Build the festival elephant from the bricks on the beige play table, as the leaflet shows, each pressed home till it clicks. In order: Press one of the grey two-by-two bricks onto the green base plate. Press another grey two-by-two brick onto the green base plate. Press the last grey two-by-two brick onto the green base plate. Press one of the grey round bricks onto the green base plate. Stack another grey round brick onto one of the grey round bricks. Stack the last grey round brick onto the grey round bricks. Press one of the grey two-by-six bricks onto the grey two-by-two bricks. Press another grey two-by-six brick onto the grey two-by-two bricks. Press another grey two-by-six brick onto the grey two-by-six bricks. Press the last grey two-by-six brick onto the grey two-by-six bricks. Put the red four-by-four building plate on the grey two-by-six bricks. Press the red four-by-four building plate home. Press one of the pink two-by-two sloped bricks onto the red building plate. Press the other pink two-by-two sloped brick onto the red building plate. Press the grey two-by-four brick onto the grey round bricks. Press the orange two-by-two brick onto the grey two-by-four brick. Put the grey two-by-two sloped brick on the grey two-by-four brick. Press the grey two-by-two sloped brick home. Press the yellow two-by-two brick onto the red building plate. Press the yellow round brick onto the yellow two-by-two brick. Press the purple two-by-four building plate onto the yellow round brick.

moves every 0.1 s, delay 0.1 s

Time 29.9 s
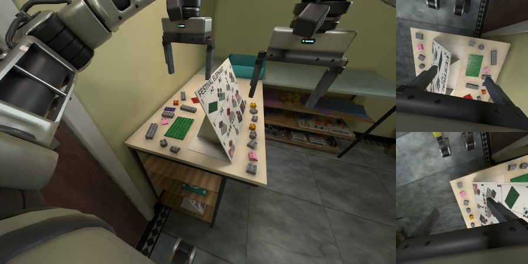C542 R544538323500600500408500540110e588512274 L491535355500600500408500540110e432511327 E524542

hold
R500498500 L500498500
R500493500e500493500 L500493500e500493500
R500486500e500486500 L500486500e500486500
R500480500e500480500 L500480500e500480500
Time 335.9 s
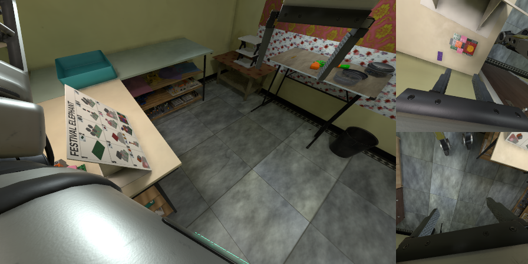C550 R545534324500600500409500542110e588510274 L362562292500600500570500429050e427492321 E525550

hold
hold
L500500500500501500500
hold
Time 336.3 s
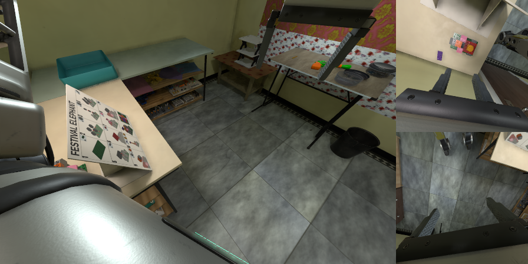C550 R546534324500600500409500542110e588510274 L362561293500600500570500429050e427492321 E525550

hold
L495510502e494497496
L489521505e487495492
L483531507e478495487
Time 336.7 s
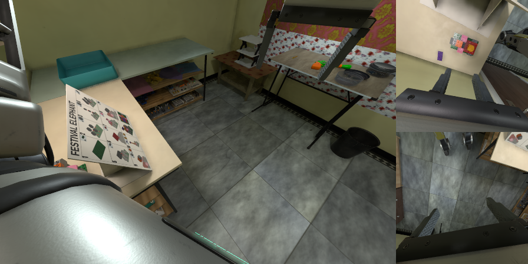C550 R546535324500600500409500542110e588510274 L360566294500600500570500428050e424491319 E525550

L478537508e473502488
L475542509e468508488
L474544511e467516490
L474545511e468523493
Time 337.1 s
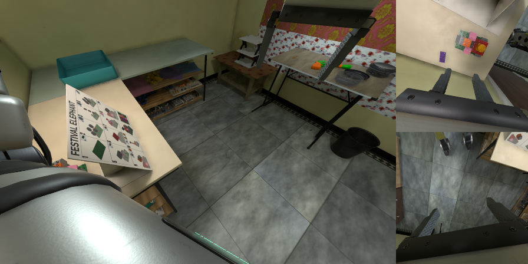C550 R546534324500600500409500542110e588510274 L350583297501600500570499428050e411494314 E525550

L475546509
L475546508e468526487
L475546509501499501500
L474544510
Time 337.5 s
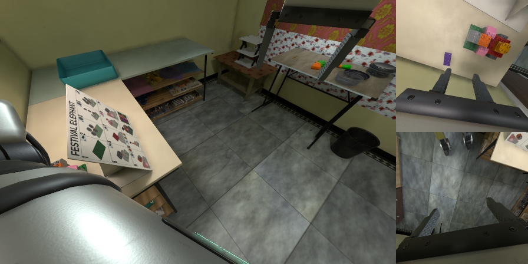C550 R546534324500600500409500542110e588510274 L339602302501600500570500429050e398506309 E525550

L474543509
L476542508e473535478
L479540507
L484534505
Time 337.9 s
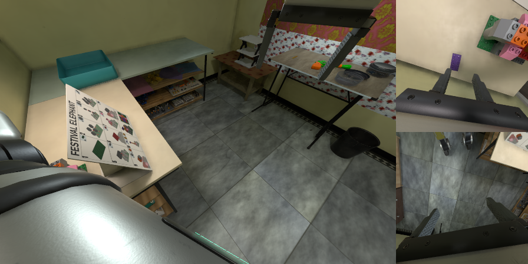C550 R546534324500600500409500542110e588510274 L329620305501600500570500429050e386521301 E525550

L489526503
L494518502
L497511501
L499506501
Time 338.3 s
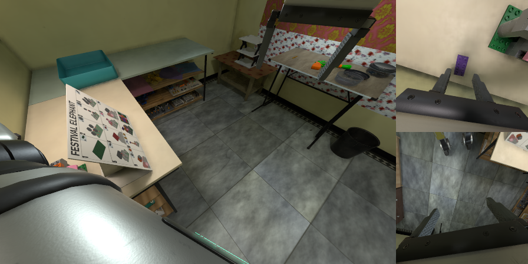C550 R546534324500600500409500542110e588510274 L326629306500600500570500429050e382530295 E525550

L500502500
L500500500
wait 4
L501500501
hold
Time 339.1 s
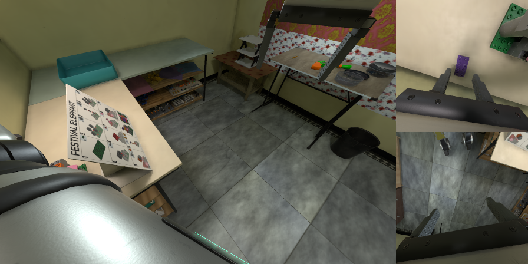C550 R546534324500600500409500542110e588510274 L326629306500600500570500429050e382530295 E525550

hold
hold
L501512501
L501523502
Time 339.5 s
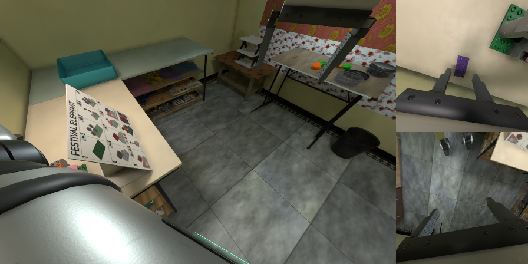C550 R546534324500600500409500542110e588510274 L326630307500600500570500429050e382531294 E525550

L500525502
L499520501
L500513500
L499508501
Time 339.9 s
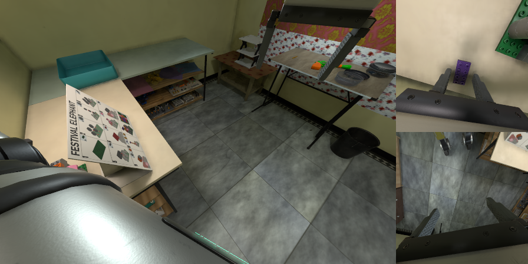C550 R546534324500600500409500542110e588510274 L327639307500600500570500429050e380539288 E525550

hold
L500502500
hold
L500501500500500500460
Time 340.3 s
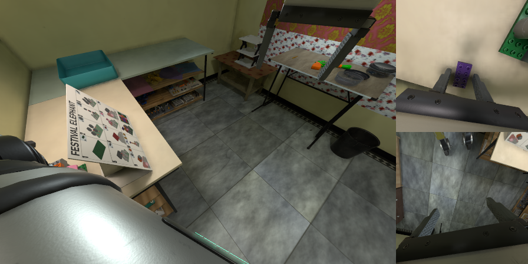C550 R546534324500600500409500542110e588510274 L326641307500600500570500429050e379541287 E525550

L499500500500500500460
L500500500500500500460
L500500500499500500490
L500500500500500500490
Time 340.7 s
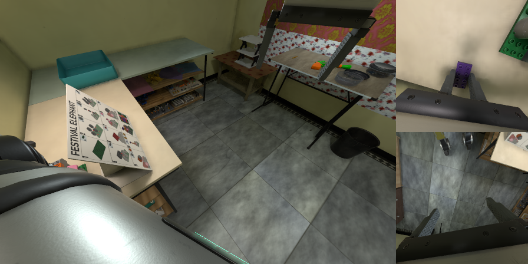C550 R546534324500600500409500542110e588510274 L326641307500600500570500429031e380542287 E525550

L500500500500500500490
hold
hold
hold
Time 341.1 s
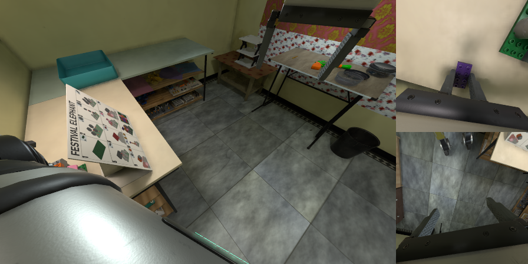C550 R546534324500600500409500542110e588510274 L326641307500600500570500429031e380542287 E525550

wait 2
L499489500
L500477500
L506466499500496500500
Re500501500 L512464496500490499500e514458531
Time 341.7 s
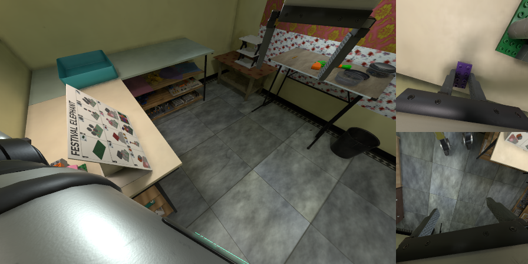C550 R546534324500600500409500542110e588510274 L327633307500600500572500430031e382532293 E525550

L512468495500485500500
L512475496500482500500
L512480496499482500500
L513482497500482499500
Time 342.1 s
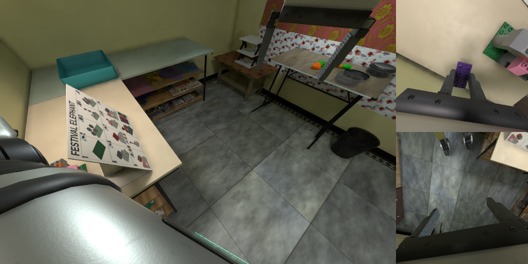C550 R546535324500600500409500542110e588510274 L332621305499600500586500450031e387519302 E525550

L514483497500481499500
L515484497500481500500
L517485498500481500500
L518485497500482500500
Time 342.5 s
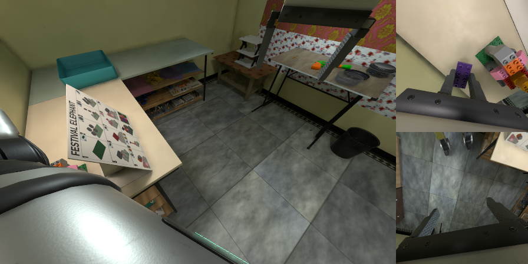C550 R546535324500600500409500542110e588510274 L339614304500600500597500476031e393511306 E525550

L520487496500482499500
L520490494500481499500
L521494494500481500500e514489509
L521496494500482500500
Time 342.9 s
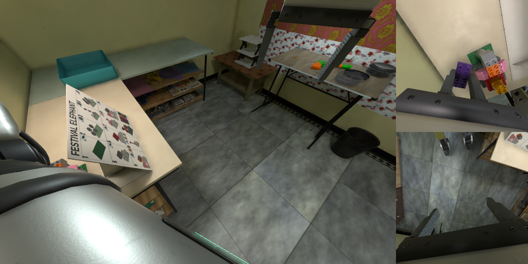C550 R546535324500600500409500542110e588510274 L347609302500600501600500503031e398504309 E525550

L522498494499482500500
L522499495500482500500
L522499494500481499500
L522498493500481499500
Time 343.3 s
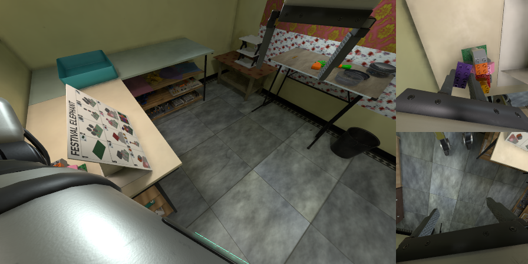C550 R546534324500600500409500542110e588510274 L357609300500600500595500530031e403500311 E525550

L522497493500482500500
L522497494500482500500e512492505
L523496493500483499500
L524497493499486499500
